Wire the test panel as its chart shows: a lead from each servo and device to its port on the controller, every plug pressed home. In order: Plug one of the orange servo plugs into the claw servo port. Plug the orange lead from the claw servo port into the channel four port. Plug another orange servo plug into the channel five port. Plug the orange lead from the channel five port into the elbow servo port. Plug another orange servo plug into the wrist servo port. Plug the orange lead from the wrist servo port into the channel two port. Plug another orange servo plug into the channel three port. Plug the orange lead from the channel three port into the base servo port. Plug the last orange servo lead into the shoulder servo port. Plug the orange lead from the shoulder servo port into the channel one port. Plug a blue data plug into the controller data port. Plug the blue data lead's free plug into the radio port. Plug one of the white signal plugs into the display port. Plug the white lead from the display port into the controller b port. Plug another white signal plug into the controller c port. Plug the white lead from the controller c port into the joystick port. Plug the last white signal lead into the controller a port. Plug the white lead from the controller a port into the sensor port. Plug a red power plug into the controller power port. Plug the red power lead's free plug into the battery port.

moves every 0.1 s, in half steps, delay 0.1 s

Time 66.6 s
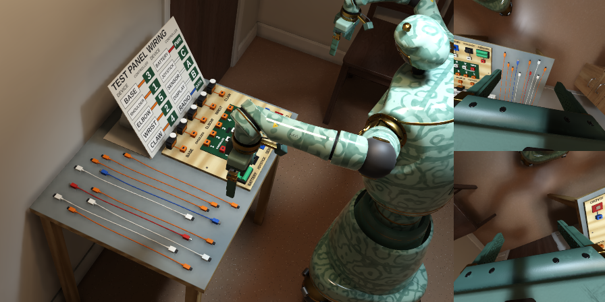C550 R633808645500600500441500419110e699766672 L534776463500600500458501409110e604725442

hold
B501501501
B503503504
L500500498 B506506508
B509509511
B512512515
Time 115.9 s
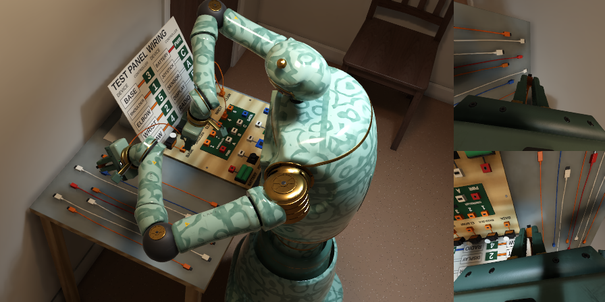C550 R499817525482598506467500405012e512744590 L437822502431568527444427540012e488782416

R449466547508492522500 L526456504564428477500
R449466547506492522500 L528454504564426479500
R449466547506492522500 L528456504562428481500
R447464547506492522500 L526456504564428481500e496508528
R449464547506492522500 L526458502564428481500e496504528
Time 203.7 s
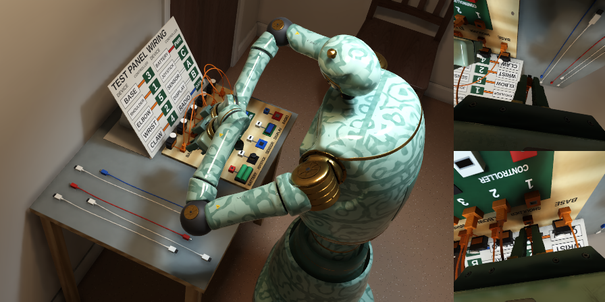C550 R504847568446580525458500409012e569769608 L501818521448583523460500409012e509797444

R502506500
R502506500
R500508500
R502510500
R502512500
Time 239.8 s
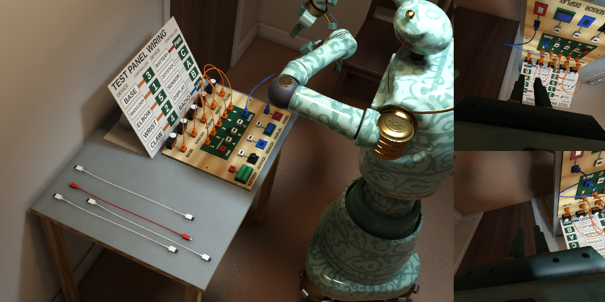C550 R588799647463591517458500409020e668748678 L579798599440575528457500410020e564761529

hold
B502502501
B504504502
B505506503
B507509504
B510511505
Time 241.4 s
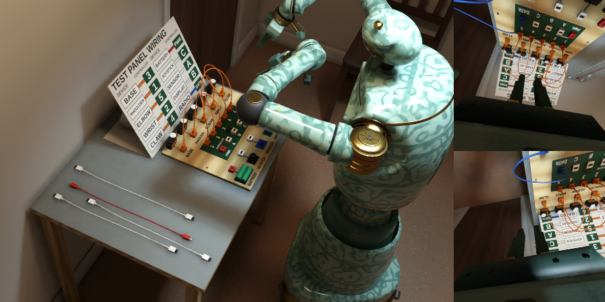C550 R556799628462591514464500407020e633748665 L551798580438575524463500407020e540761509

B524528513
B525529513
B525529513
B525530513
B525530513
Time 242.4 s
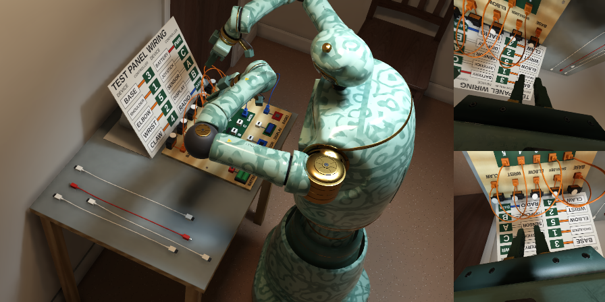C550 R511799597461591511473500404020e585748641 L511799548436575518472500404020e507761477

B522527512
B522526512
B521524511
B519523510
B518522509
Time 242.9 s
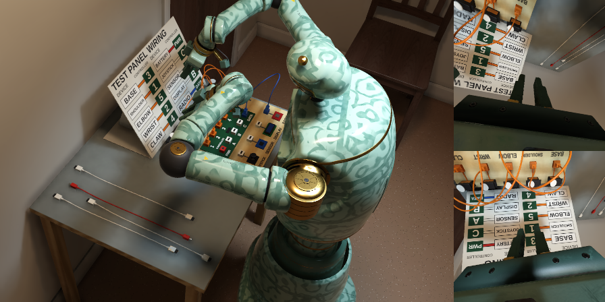C550 R491799581461591509477500403020e564748629 L493799533435575516477500403020e493761462

B517520509
B516518508
B514516507
B512514506
B511512506
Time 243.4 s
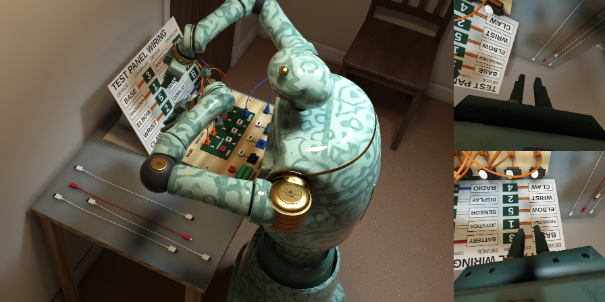C550 R478799570460591508480500402020e548748619 L481799521435575513480500402020e483761450

B509510505
B507508504
B505506502
hold
B501501500
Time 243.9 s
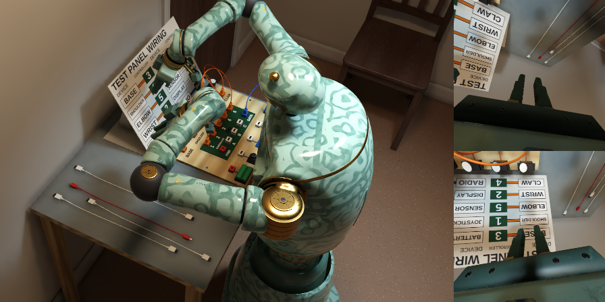C550 R471799564460591507482500402020e541748614 L475799515435575512481500402020e478761444

hold
hold
R506504486500502494503 L490504488492510502503e498500486
R512510470498502488500 L476510478482522506500e495506466
R521520444494504478500 L455518459470538510500
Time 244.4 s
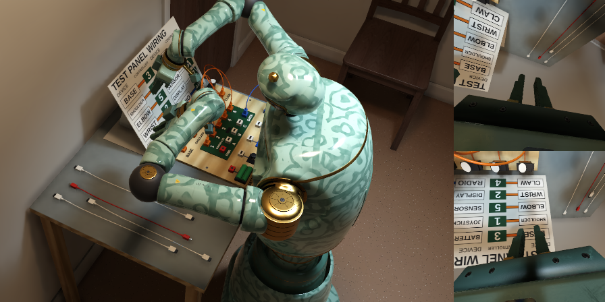C550 R471799563462592507481500402023e540748613 L475799514434575512479498402023e478761443

R529530424492508470500 L439526443456552513500
R533536408493510464500 L427532431446562515500
R537538405491510460500 L423534429442566519500e512574398
R539538403489508460500 L421536427442566521500e520558398
R539538405489508460500 L421536429440566521500e523530402
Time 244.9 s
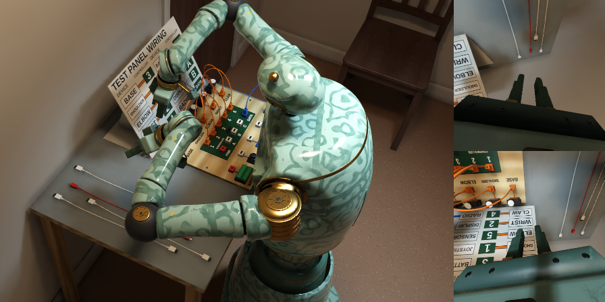C550 R479807543489599503474500403023e524744601 L458806500432572516440458432023e478776421

R539538405489510462500 L423534435438566523500e523506412
R539538405487510462500 L427534443438566523500
R537538407487508462500 L433534457438566523500
R537538405485508464500 L434536471436568525500
R537538407485510466500 L440536481436566525500
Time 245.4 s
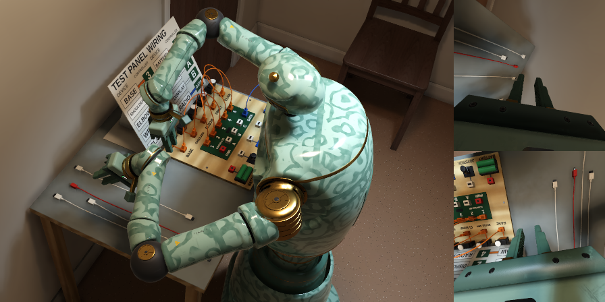C550 R489818517525596492467501406023e509750583 L437816484429567521433426508023e483779400

R537538409485510464500 L444536485434566527500
R537540411485510464500 L444536489434566529500
R535544415483508466500 L446536491434566529500
R531558430482506468500 L448534499434564529500e490478516
R527572448484506470500e505610464 L452536505434562531500e486478528
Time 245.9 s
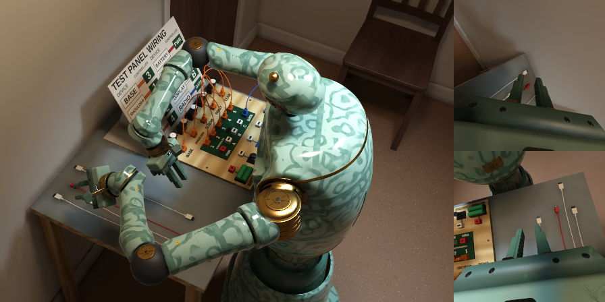C550 R498828492554581476459501409023e502766567 L421827480426562526480443579023e483775398

R522586468486504472500e518628470 L456534513436558531500
R516588484488502478500e528618472 L464530519442552529500
R512570492490500484500e528586474 L476520516456540521500
R510546496494500490500e520552480 L486512510472526514500
R506524500 L492504506486512508500
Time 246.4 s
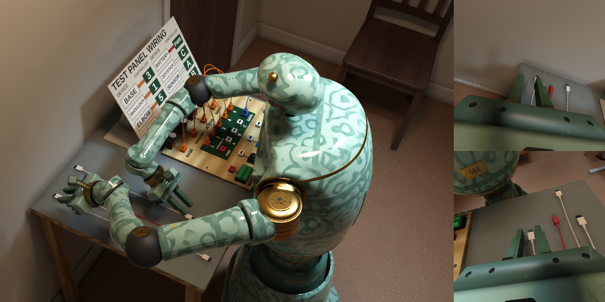C550 R503848484571562466457500410023e506793558 L410836483425558531534493594023e480771406

L498500504
hold
R500500500500500500500
hold
hold
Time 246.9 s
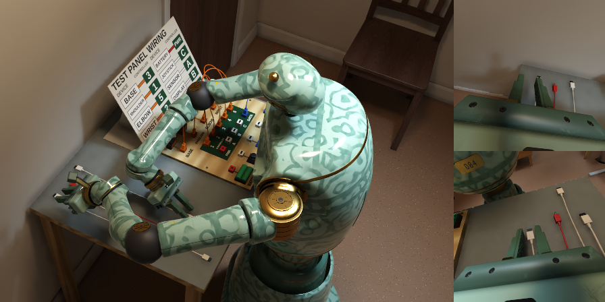C550 R504851484572560465457500410023e507796557 L409837483425558532539500592023e479771408

R502504502500494500500
R504510502500490500500e502512482
R504514500500492500500e506518484
R504514500e506516490
R502512500e506512494
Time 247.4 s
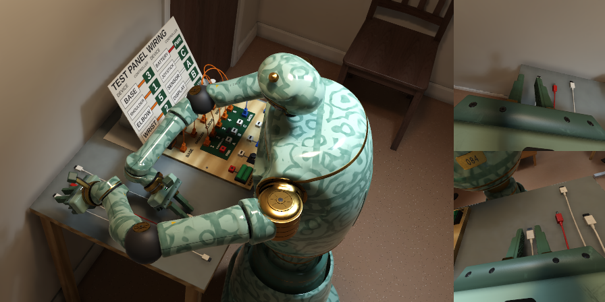C550 R504853484574560469461500408023e508798554 L409837483425558532539500592023e479771408

R502512500
R500510500
R500508500
hold
hold
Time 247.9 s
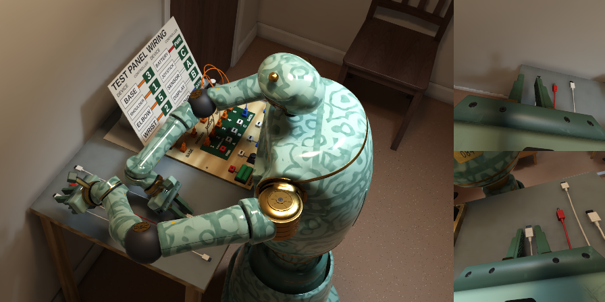C550 R504856484574560469462500408023e509801552 L409837483425558532539500592023e479771408

R502502500502500500477
hold
hold
hold
hold
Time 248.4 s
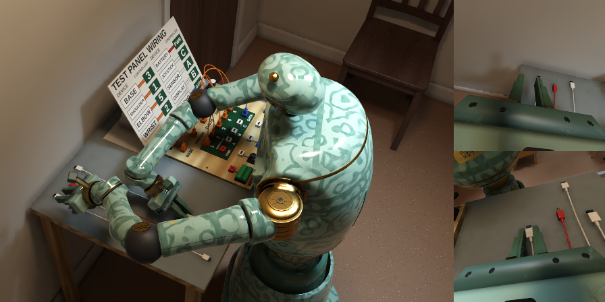C550 R504856484574560469462500408015e509800552 L409837483425558532539500592023e479771408

hold
R502500500502500508500 L502498502
R504494500506500516500 L504498508
R506486498512500528500 L508500516
R506480496513500536500 L512500524
R508478494515500540500 L515504540
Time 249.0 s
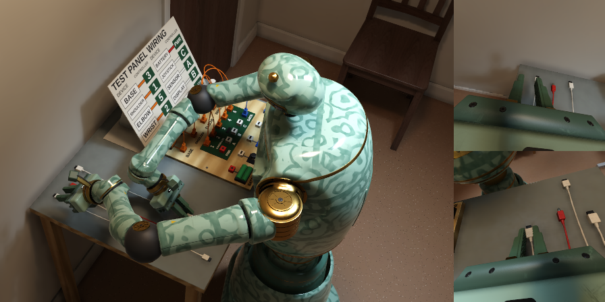C550 R505855484566570473462500408015e508798556 L410837485425558532539500592023e479771409

R510478494515500540500 L519512556
R512482494513500538500 L525522578500502500500
R512486494511500534500 L529528594
R512488494512500530500 L528528602500502502500
R512486494512500530500 L528530602
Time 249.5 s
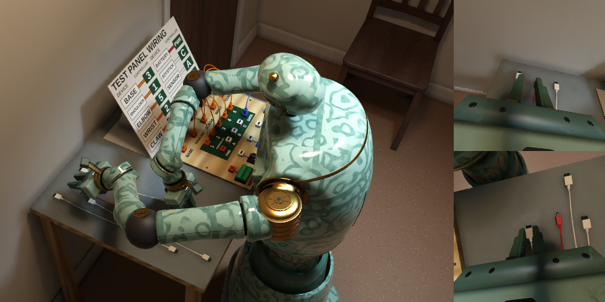C550 R507851482537592484462499408015e504788560 L416841502425558532540500592023e478776423

R510488494512500526500 L527538590
R508492496510500520500 L521544570
R506494496506500512500 L513540542
R504496498502500506500 L508532520502502500500
R502498500 L504516506
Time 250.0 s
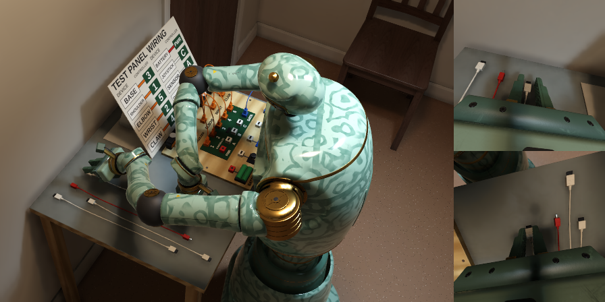C550 R510849481517598493461500408015e501781556 L422852523425558533540500592023e482786443

hold
L500500498
hold
hold
L504500496
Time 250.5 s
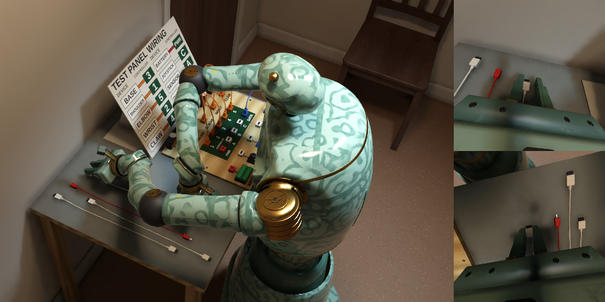C550 R510848481516598493462500408015e501780556 L422854524426558534541499591023e483788444

L506504492
L504506492500498500500
L500506496e500498504
L500508500
L500510500
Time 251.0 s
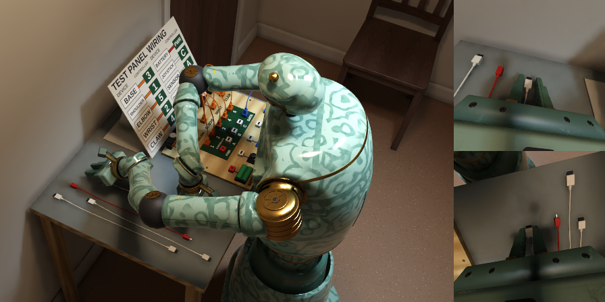C550 R510848481516598493462500408015e501780556 L422856522425558533540499592023e483788443

L502512500
L502512500
L502510500
L502508500
hold
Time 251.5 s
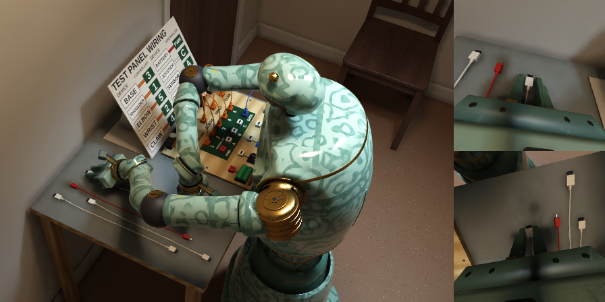C550 R510848481516598493462500408015e501780556 L422859522425558533540499592023e483790445

R500500500
hold
L502504500498500500477
hold
hold
hold
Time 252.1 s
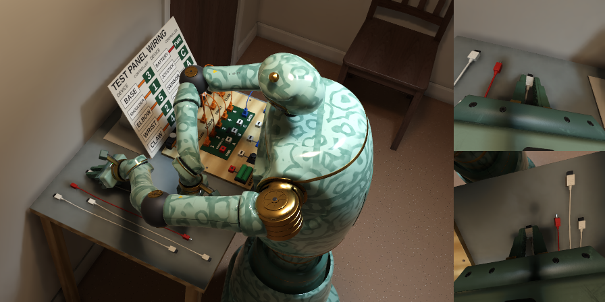C550 R510848481516598493462500408015e501780556 L423859523425557533540500592015e484790445

hold
hold
R500488508502500502500 L506490490500500498500
R498472522502500504500 L512474480502498496500
R495452542504500508500 L519446464512488488500
R491438562506500512500 L523426448526478480500
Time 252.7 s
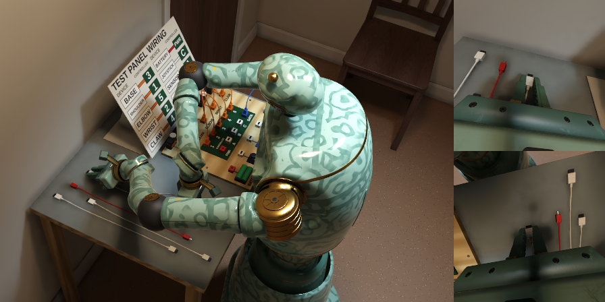C550 R509845485514599494462500408015e501778558 L424855520426558533539497592015e482789441

R487432578508500516500e509436564 L521418434542462473500
R483432588510500518500 L519416426557448465500
R477434588510500520500 L519418426563440461500e503484408
R473438582510498520500 L519424432565436463500e507488420
R463446569512496520500 L521432448567432465500e509500444
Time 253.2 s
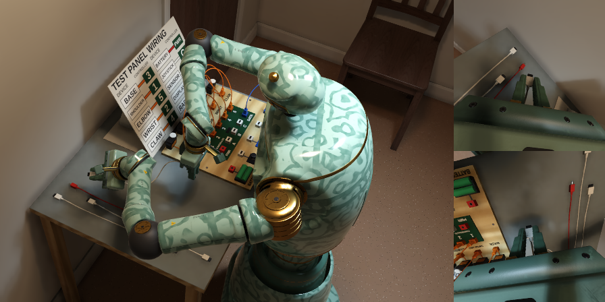C550 R505827506497600500462499408015e504761575 L430834502431565530492451587015e480782417

R453452557512494522500 L523440464568426467500e511512466
R445456545510492522500 L524446478568424471500e508518486
R443460539510492522500 L524450486568424473500e506520498
R443462537510492522500 L524452488568424475500e506520504
R441462537508492524500 L524452488568422475500e504518508
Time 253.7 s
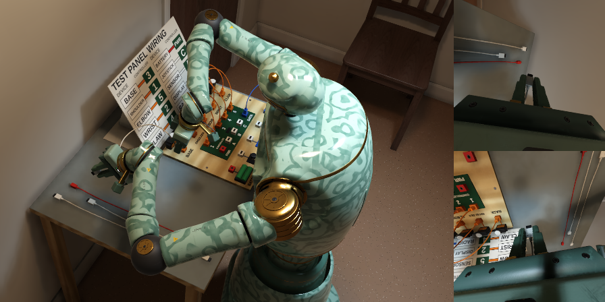C550 R492815519477597508468500405015e510751586 L435819494431568525434427519015e482785409

R441462537508492524500 L526452488570422477500e504518512
R443462537508492524500 L526454488570422479500e502516514
R441462537506490524500 L526452486570422479500e500512518
R441462537506490524500 L526452488570422481500e498508520
R445464535506492522500 L524454490566424483500
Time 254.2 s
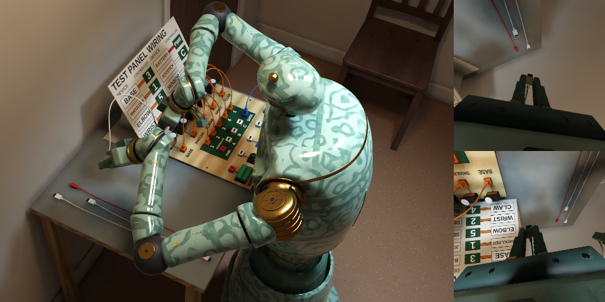C550 R476805529456589510476500403015e516749593 L442807491431570518441460430015e483789411

R452468531506494520500 L522458488558432485500
R464474523504494516500 L518468492546448489500
R478482516502496510500 L510478494530466494500
R490492506 L504488498514482498500
R498498500500500502500
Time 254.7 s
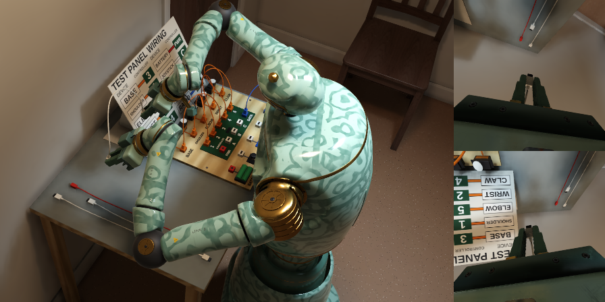C550 R466799536444582511481500402015e520750598 L446799489430571513480499402015e482789415

hold
hold
R502498500
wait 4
B498499499
B493495496
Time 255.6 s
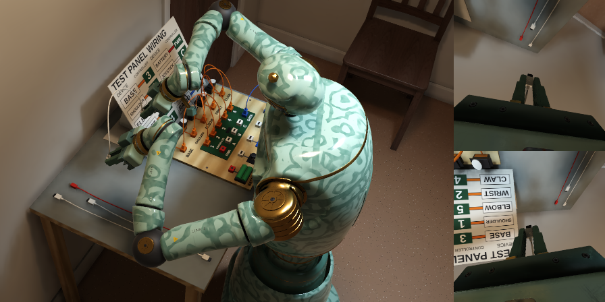C550 R466799536444582511481500402015e520750598 L446799489430571513482500402015e482789416

L504498500 B485490492
B476486488
B469481484
B463477480
B458474477
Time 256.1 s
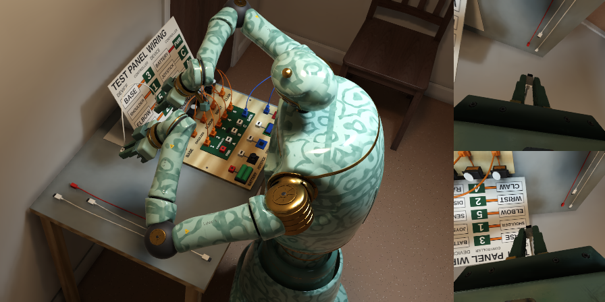C550 R478799544444582513478500402015e535750605 L457799497431571515478500402015e490789424

B453471475
B450470474
B448469473
R502498498 B448468473
B449469474
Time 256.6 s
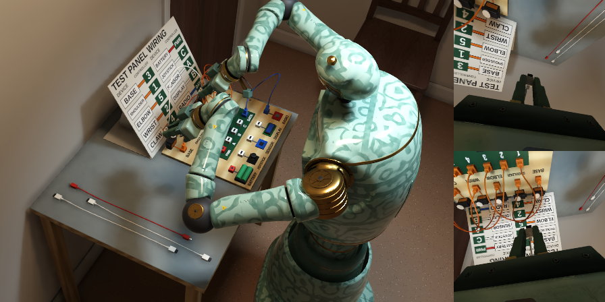C550 R512799564446582518469500405015e574750619 L487799520433571522469500405015e513789443

B452471475
B457474477
B463477480
B469480484
B476485488
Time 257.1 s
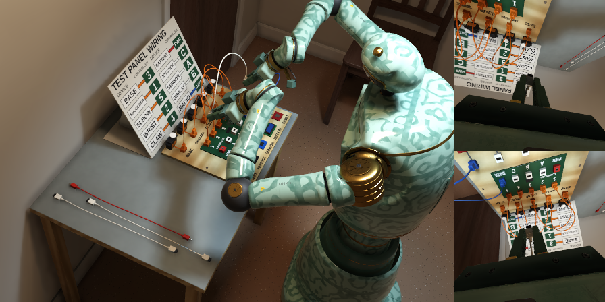C550 R547798580447582522461500408015e613750630 L518799538435571527461499408015e536789460

B484490491
B493496496
hold
hold
hold
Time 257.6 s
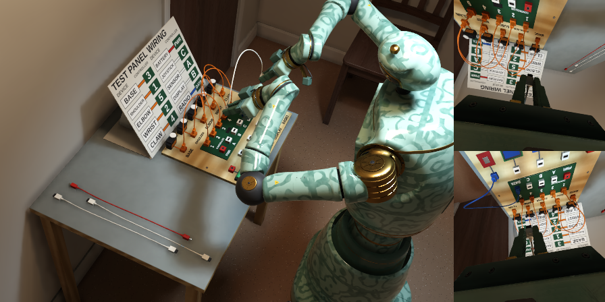C550 R557799584448582524458500409015e625750632 L527799543435571529458500409015e544789464

hold
hold
hold
hold
hold
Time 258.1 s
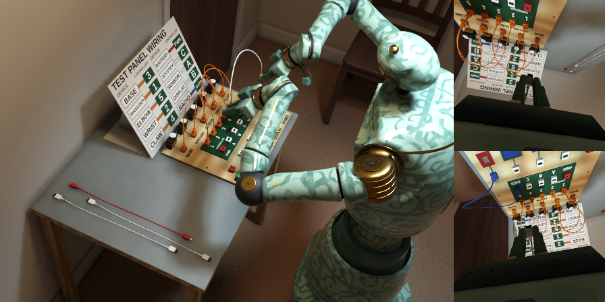C550 R557799584448582524458500409015e625750632 L527799543435571529459500409015e544789464

R508512498 L504506504500500498500
R518530496500500502500 L508514508498500496500
R530556494 L512524516496500494500
R540580493502500504500 L516534522496498492500
R536596495 L516542522496498490500
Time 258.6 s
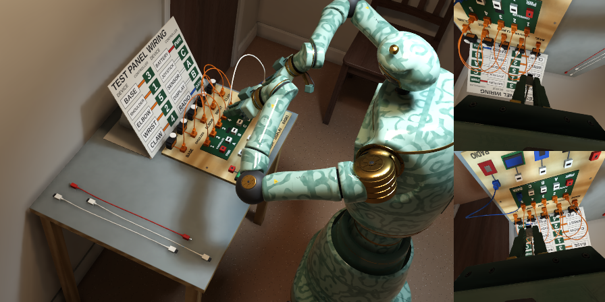C550 R561807583447581524458500409015e625754633 L529803546438573528459499409015e544790466

R524602498 L514544518496500488500
R506606502 L510546514496500488500
R494604506500500502500 L506542508496498488500
R490594506 L504532502496498492500
R492580504e500546490 L504522500498500494500
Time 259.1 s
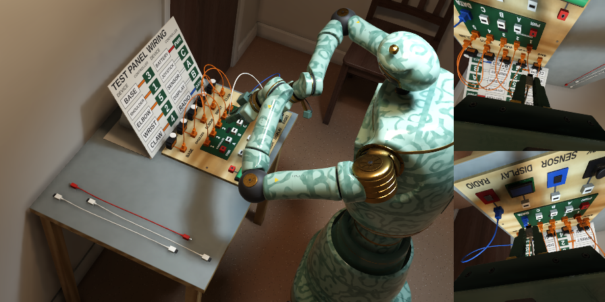C550 R564835584446580525458500409015e625772633 L531815550446581524460500408015e547794470

R494556502 L502512500
R498530502502498500500 L500502500500500498500
R500512500
hold
hold
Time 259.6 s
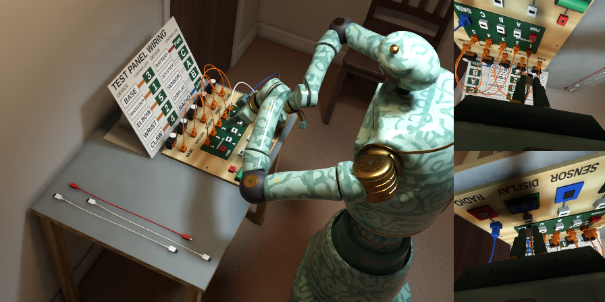C550 R563846584446580525458501409015e625780631 L531817550448582523460500408015e547796470

hold
R498504502
R496508502
R498510500
R500508500
R500506500
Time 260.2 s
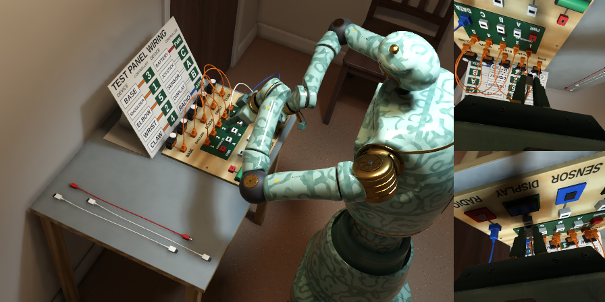C550 R562848585446580525458500409015e625781631 L531817550448582523460500408015e547795470

R500506500
R502508500
R502508500
R502512500
R502514500
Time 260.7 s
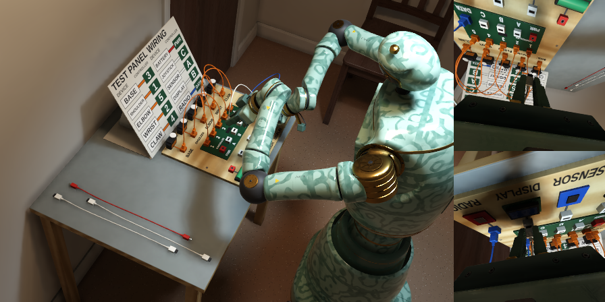C550 R562849585445580526458500409015e625782631 L531817550448582523460500408015e547795470

R502518500
R502518500498500498500
hold
hold
hold
R502506500
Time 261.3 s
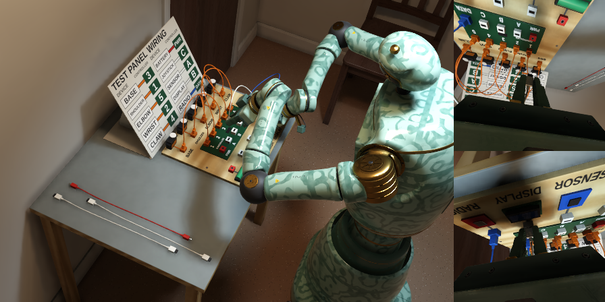C550 R562851585444579526458500409015e626784630 L532817550448582523460500408015e547795470

R502500500498500498510
R502500500498500498508
hold
hold
R502496498
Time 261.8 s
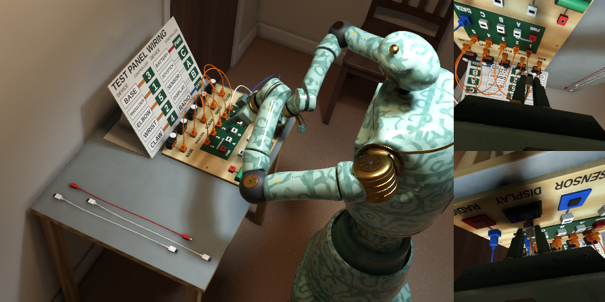C550 R562851585445580525458500409023e626784631 L531817550448582523460500408015e547796470

R508488496
R514476494
R524454492500500496500e500470510
R532430494498502494500e502452514
R532412498494502490500e510438520
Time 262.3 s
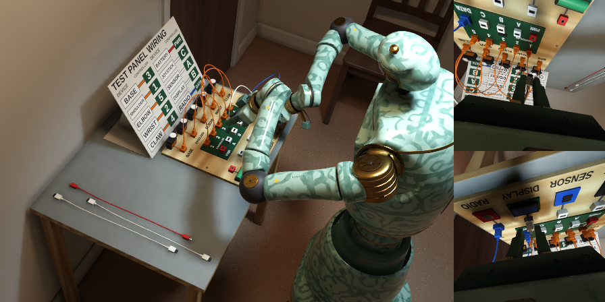C550 R566844583447581524459500409023e626780632 L531817550448582523460500408015e547796470

R530400504492500484500e516424520
R530392508492500482500
R530392512492500482500 L502500502
R532400522494500484500 L510502514
R531410534496502486500 L520506530
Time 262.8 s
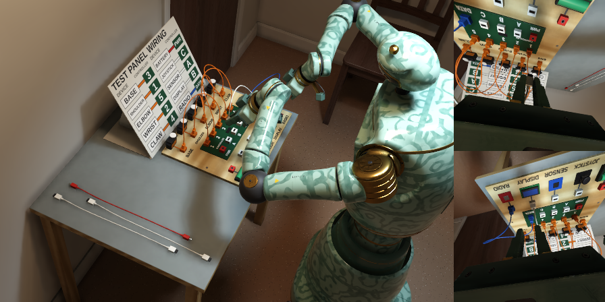C550 R574817585458589519459499409023e632761637 L532817550448582523460500408015e547796470

R535426553496502490500 L535512555
R535442569 L547518575
R535456573 L547528581500502502500
R529466562 L537542573
R517478540 L517564548
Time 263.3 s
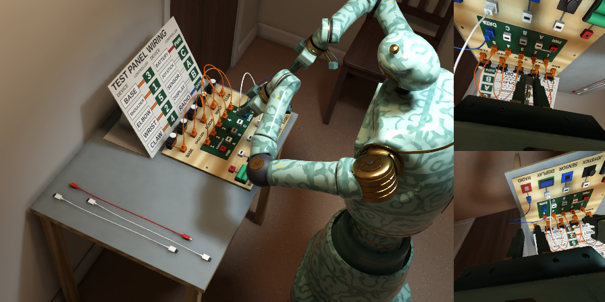C550 R583801601462591517458499409023e652752644 L542823567447582522460499408015e552797486

R510488520 L500582530
R504494508 L492586514
L492576506
L496554500
L498532498
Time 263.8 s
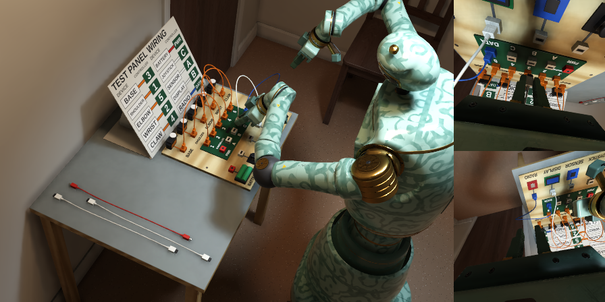C550 R585798605463591517458500409023e659753645 L542843573447582523460500408015e558803490

L500514498
L500504498
hold
hold
hold
